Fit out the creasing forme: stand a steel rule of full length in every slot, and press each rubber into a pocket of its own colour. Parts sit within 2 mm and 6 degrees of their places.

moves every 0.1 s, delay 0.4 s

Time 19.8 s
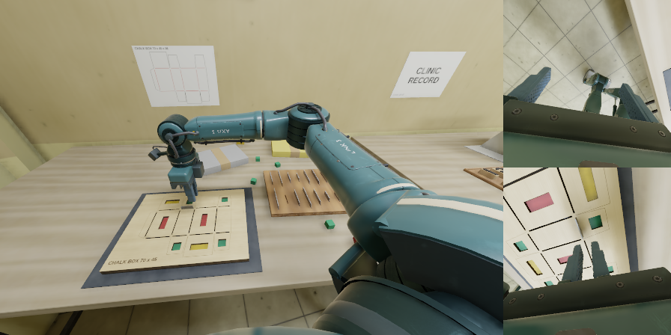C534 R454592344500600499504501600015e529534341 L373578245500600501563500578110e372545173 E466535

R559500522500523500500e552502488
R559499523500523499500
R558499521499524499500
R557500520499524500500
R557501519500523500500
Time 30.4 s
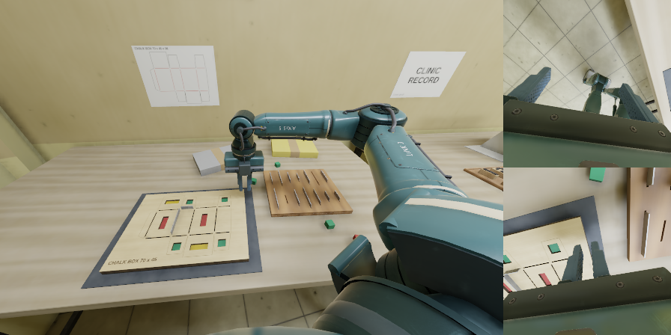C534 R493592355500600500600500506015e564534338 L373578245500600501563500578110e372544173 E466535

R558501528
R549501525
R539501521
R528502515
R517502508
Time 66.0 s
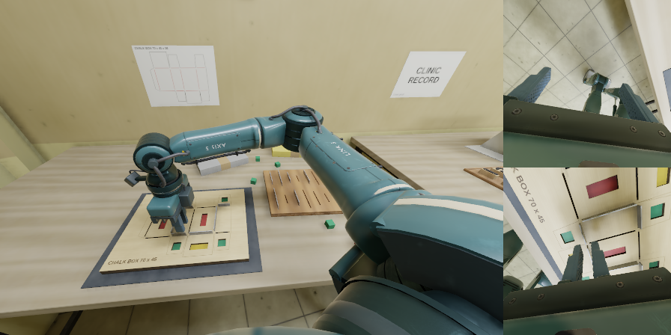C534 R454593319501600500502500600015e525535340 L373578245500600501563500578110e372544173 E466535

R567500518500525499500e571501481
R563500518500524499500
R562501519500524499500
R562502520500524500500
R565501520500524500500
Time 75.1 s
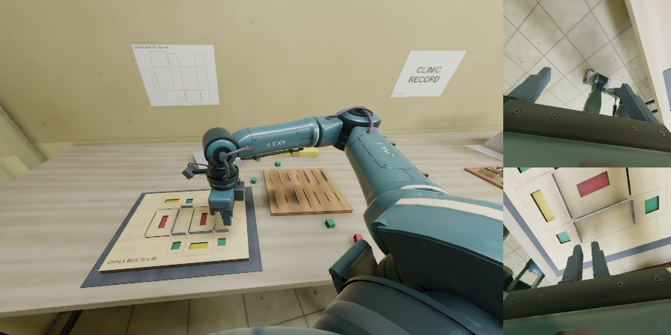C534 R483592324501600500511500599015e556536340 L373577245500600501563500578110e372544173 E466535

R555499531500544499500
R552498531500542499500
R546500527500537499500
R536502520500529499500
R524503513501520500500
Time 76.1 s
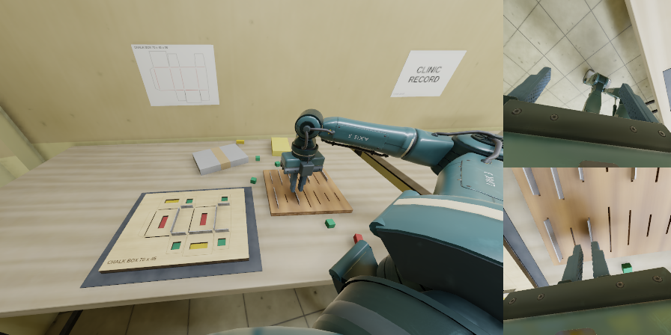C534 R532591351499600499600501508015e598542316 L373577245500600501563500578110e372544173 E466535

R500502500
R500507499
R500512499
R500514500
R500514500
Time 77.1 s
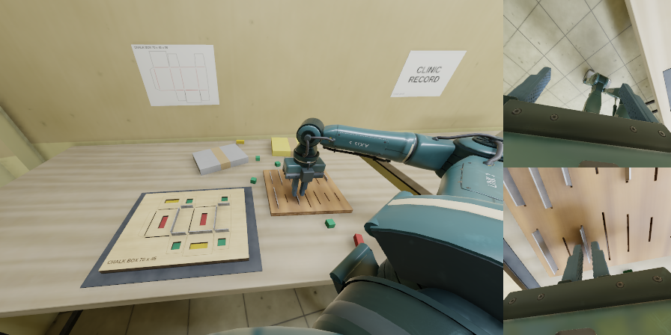C534 R534598352500600500600500504015e599542315 L373577245500600501563500578110e372544173 E466535

R500495500
R500485500
R497478499500499500500
R492477496500496500500
R484481493500492500500
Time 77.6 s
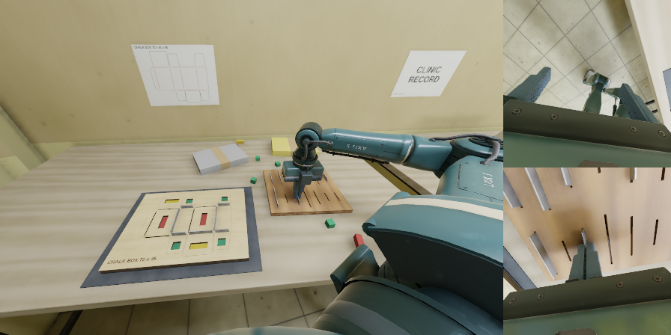C534 R534600352500600500600500504001e599542315 L373577245500600501563500578110e372544173 E466535

R471486489499486500500e483493516
R458490486499481500500e474490524
R446495483500477500500e463490531
R440499481500474500500e455491533
R439500480500473500500
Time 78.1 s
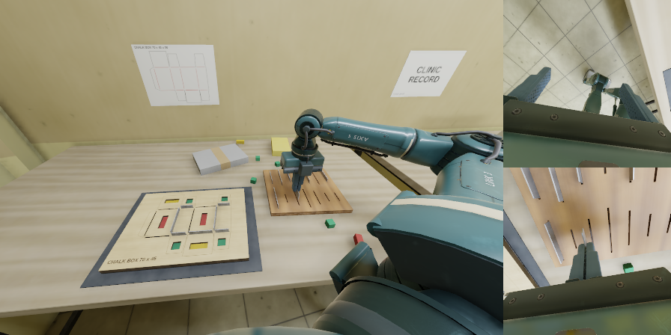C534 R530590350500600500600500510001e597541317 L373577245499600501563500578110e372544173 E466535

R440500479500473500500
R441500478500473501500
R440499477500473501500
R440498478500473501500e440494513
R439499479500473500500e437494508
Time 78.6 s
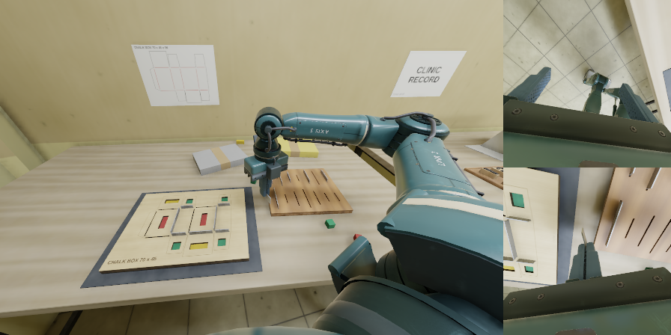C534 R503588341501600499586500550001e577537333 L373577245499600501563500578110e372544173 E466535

R440501479500473500500e437496502
R441503479500473501500
R443504479500473501500
R446506480500474501500
R452509482500477501500
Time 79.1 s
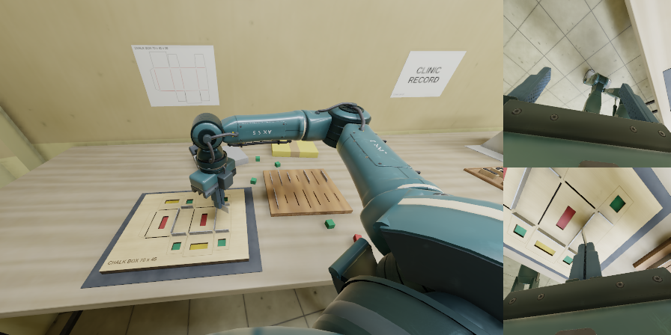C534 R471588330501600500551500586001e544534342 L373578245499600501563500578110e372544173 E466535

R461509487500482501500
R472508491500488501500
R483506495500493500500
R493504498
R498503501
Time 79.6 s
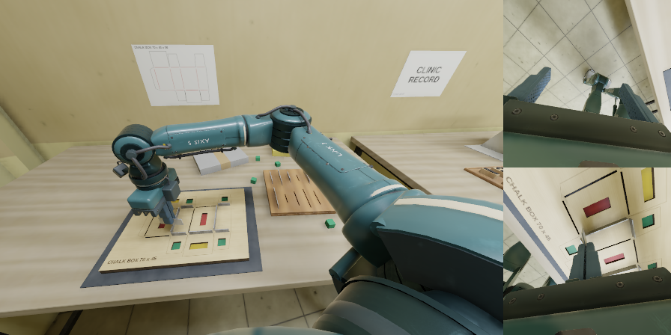C534 R442590319501600500506500600001e514535337 L373577245499600501563500578110e372544173 E466535

hold
R500501501500500501500
hold
hold
hold
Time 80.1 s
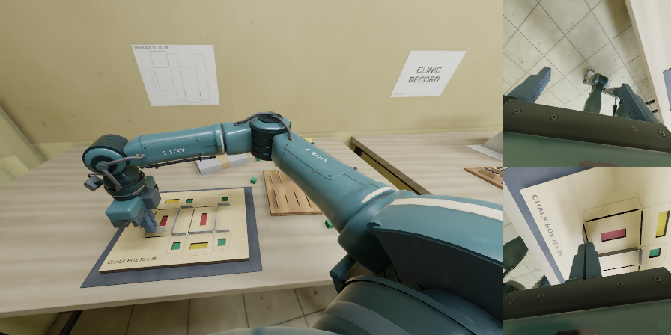C534 R433593316501600499493501600001e505537334 L373577245499600501563500578110e372544173 E466535

R500502499
R500504499
R500505499
R500505499
R500505500
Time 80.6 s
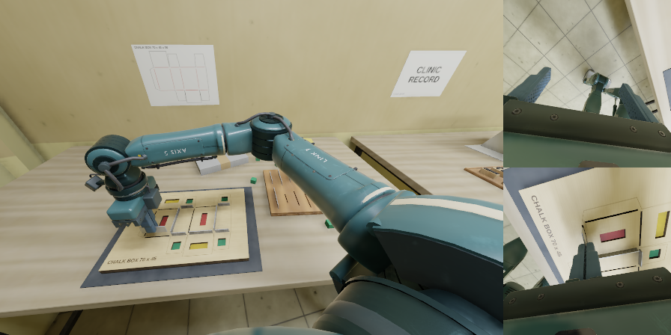C534 R433593317500600499493501600001e506537334 L373577245500600501563500578110e372544173 E466535

R500505500
R500505500501500500500
R501505499
R501505499
R500505500
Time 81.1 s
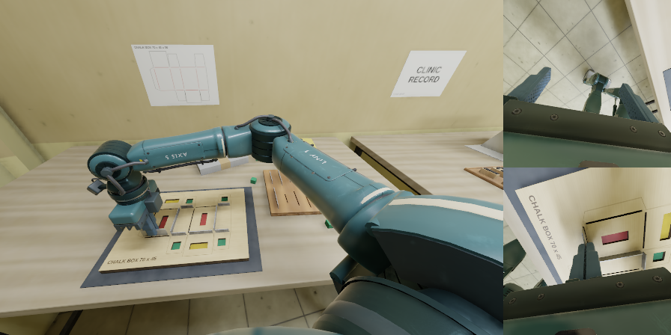C534 R433596316501600499493501600001e505539334 L373577245500600501563500578110e372544173 E466535

R500505500
R500506500
R500506500
R500505500
hold
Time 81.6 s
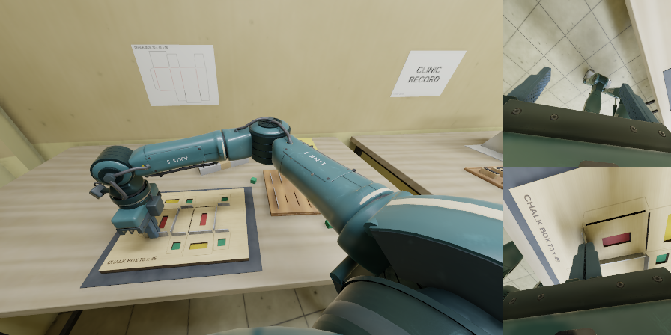C534 R433599316500600500493500600001e505540334 L373577245499600501563500578110e372544173 E466535

hold
R500502500500500500514
R500502500500500500511
hold
hold
R500497499
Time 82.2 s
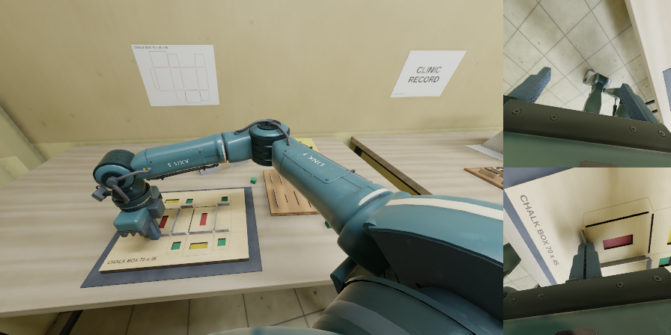C534 R433601316500600500493500600001e505541334 L373577245499600501563500578110e372544173 E466535

R500488499
R502480501500501500503
R507480505500504500500
R515483513500509500500
R527488522499516500500
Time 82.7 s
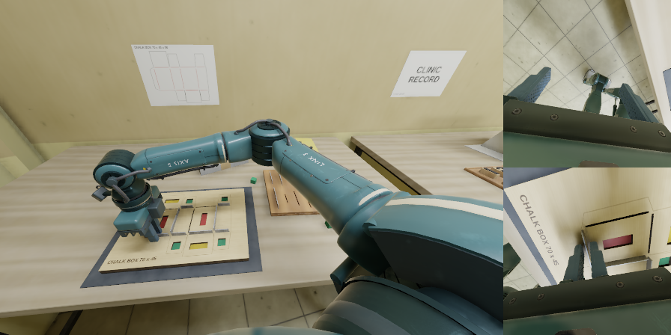C534 R433600316501600500493500600012e505541334 L373577245500600501563500578110e372544173 E466535

R539493530499522500500
R549497536500527500500
R555499540500530500500e557495511
R556500542500531499500e559498507
R556500543500531499500e557500502
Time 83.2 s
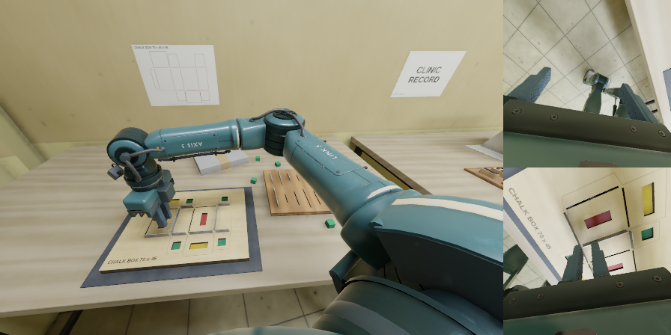C534 R442591323500600500510500599015e513536337 L373577245500600501563500578110e372544173 E466535

R556499543500531499500
R555499542500531499500
R556498543500531500500
R558499544500531500500
R558499543500531500500
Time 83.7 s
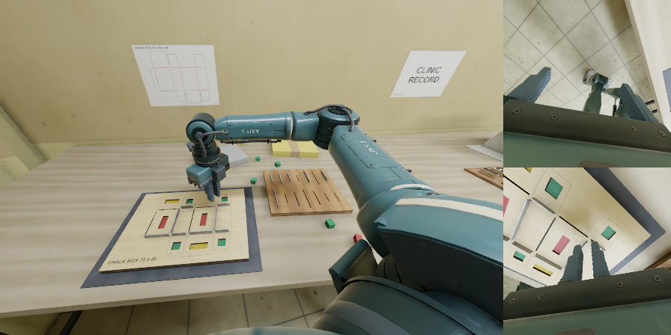C534 R471591344500600500562500579015e543535342 L373577245500600501563500578110e372544173 E466535

R554499540500530499500
R547502536500526499500e522501491
R536504529500521499500e515499493
R525505521501515500500
R514505512501508500500
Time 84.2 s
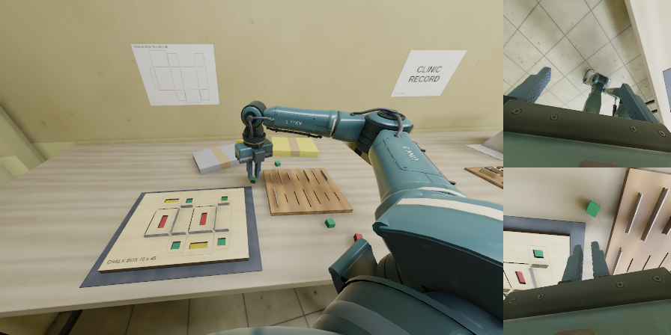C534 R501589367499600499595501533015e567537337 L373577245500600501563500578110e372544173 E466535

R506503505500503499500
hold
hold
hold
R498506501
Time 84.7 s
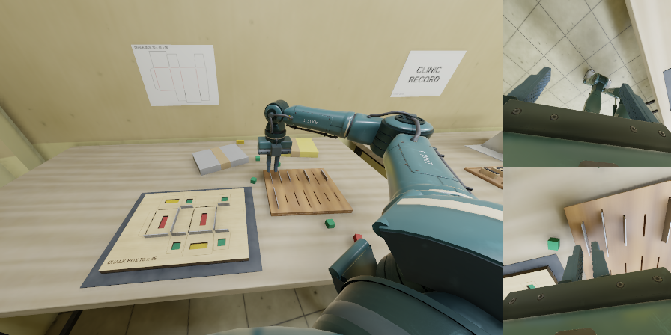C534 R515592378500600499600500504015e575538334 L373577245499600501563500578110e372544173 E466535

R497512501
R497515501
R499515500500500501500
R500512500
R500508499500500500485
R500504499
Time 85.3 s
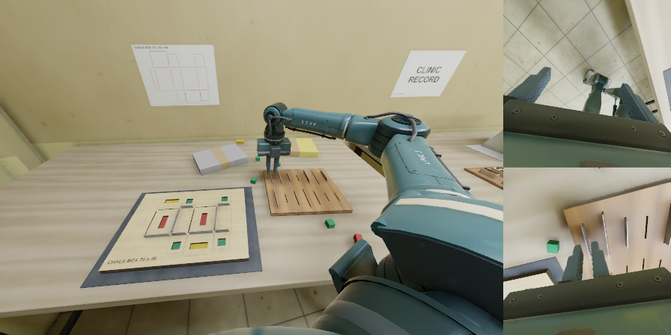C534 R515595379500600499600500504015e574539334 L373577245500600501563500578110e372544173 E466535

hold
hold
R499498500
R499489500
R498478500500499501500
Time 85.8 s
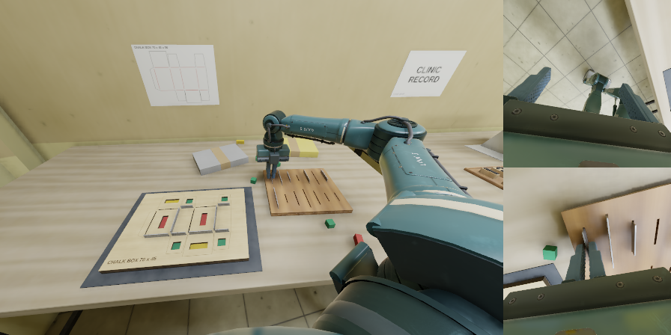C534 R514600378500600499600500504004e574541334 L373577245500600501563500578110e372544173 E466535

R494476498500497501500
R488480495500493500500
R475485489500486499500
R462487483500480500500
R451493478500475500500
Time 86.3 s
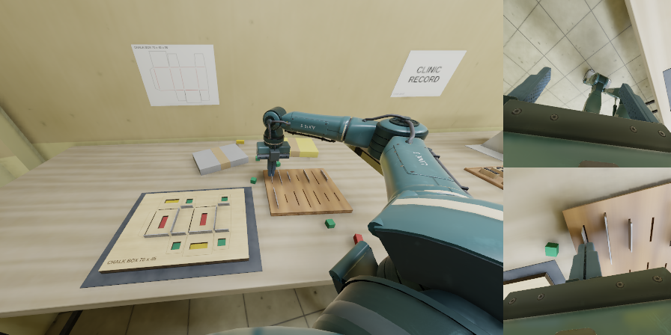C534 R514595378500600499600500505001e574539334 L373577245500600501563500578110e372544173 E466535

R445498475500471500500e464493511
R444500474500469500500
R444500473500469500500
R444501472500469501500
R444502472500469501500
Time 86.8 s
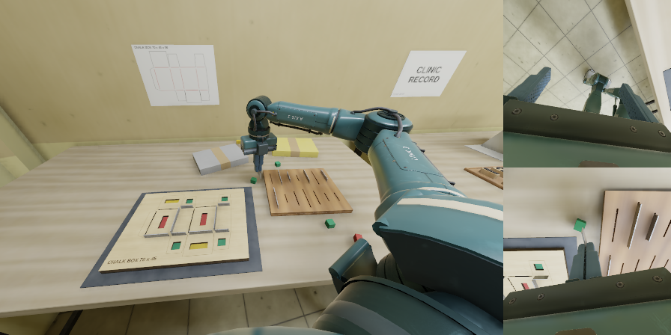C534 R499588372500600499594500533001e565537338 L373577245499600501563500578110e372544173 E466535

R444501473500469500500
R445499474500469500500
R445500474500469501500
R445504474500469501500
R450508476500473500500
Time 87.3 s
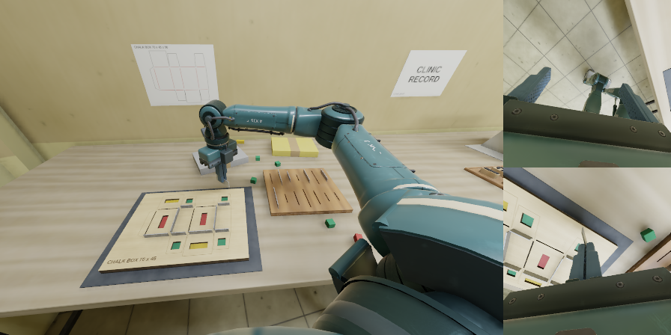C534 R469588357500600500561500579001e542535342 L373577245499600501563500578110e372544173 E466535

R456509479500477500500
R468507485500484501500
R481505492500490501500
R492505497
R498505499
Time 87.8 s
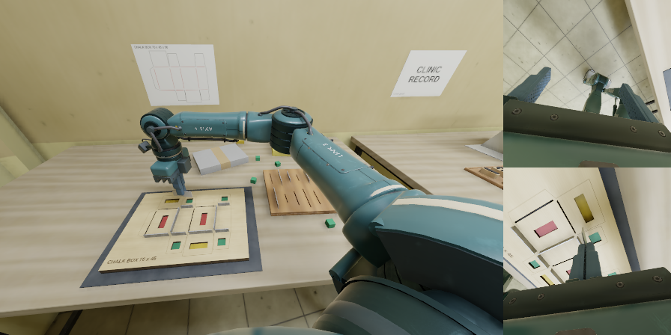C534 R441589344501600499510501599001e515536338 L373577245499600501563500578110e372544174 E466535

hold
hold
R500500501
hold
hold
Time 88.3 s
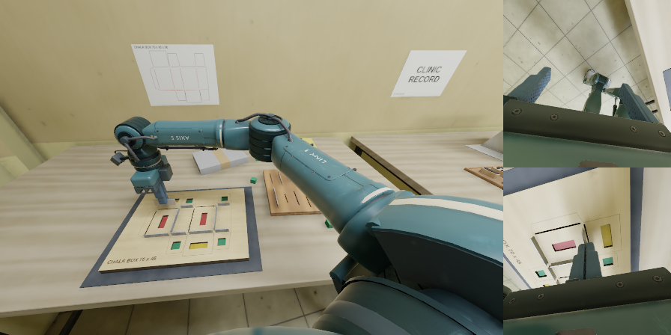C534 R431593340501600499493501600001e505538334 L373577245500600501563500578110e372544173 E466535

R501502500501499500500
R501504501
R501505501
R500505501
R500505501
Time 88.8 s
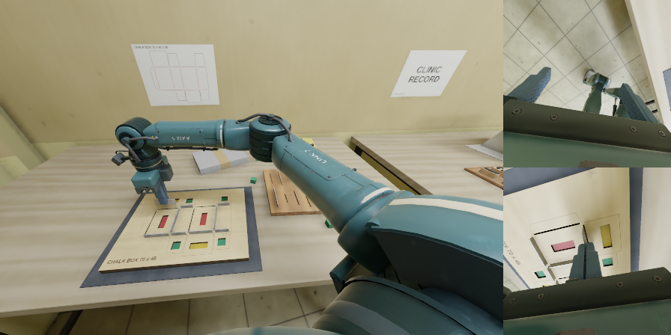C534 R431593340500600499493501600001e505538334 L373577245500600501563500578110e372544173 E466535

R500505501
R501505500
R501505500
R500505500
R500505500
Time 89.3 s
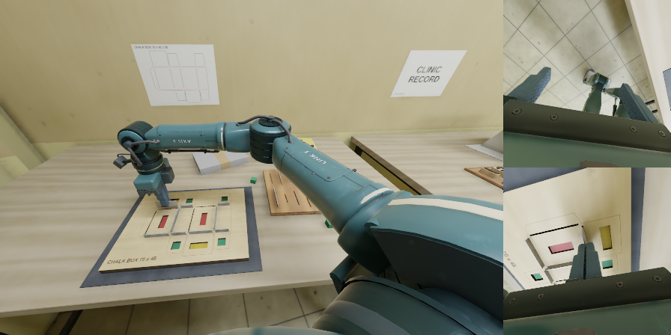C534 R431595340501600500492500600001e506539334 L373577245500600501563500578110e372544173 E466535

R500506500
R500507501
R500506501
R500505501
hold
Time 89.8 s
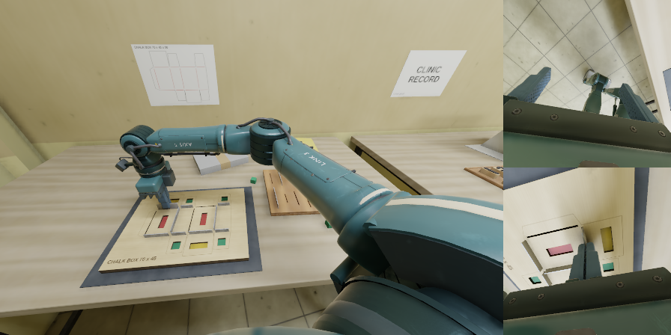C534 R432598340501600500492500600001e506541334 L373577245499600501563500578110e372544174 E466535

hold
R500502501500500500514
R500502501500500500510
hold
hold
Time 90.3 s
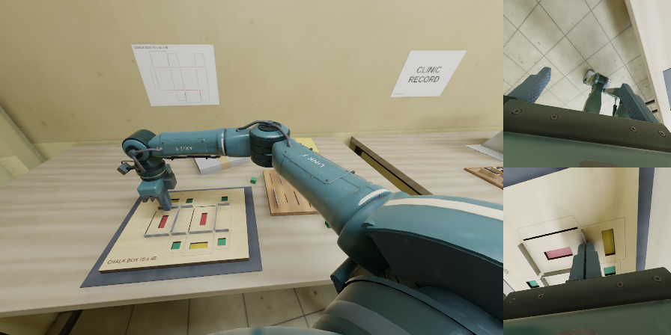C534 R432600340501600500492500600001e506542334 L373577245499600501563500578110e372544174 E466535

R500498499
R500490500
R501482501500500500504
R507480503500502500500
R514483505500505500500
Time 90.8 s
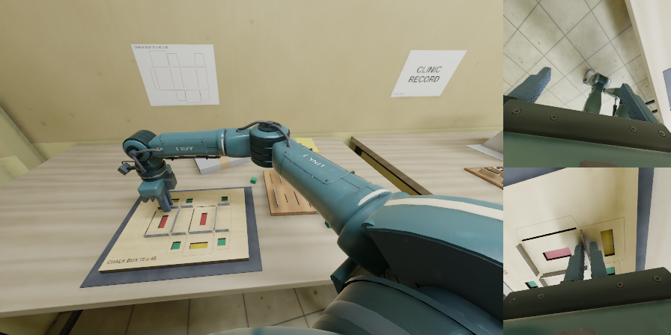C534 R432601341501600500492500600011e506542334 L373577245500600501563500578110e372544174 E466535

R527488509500509500500
R541492513500513500500e541490514
R555494517500518500500e554493515
R564495521499521500500e561498513
R565499521499522500500e564499507
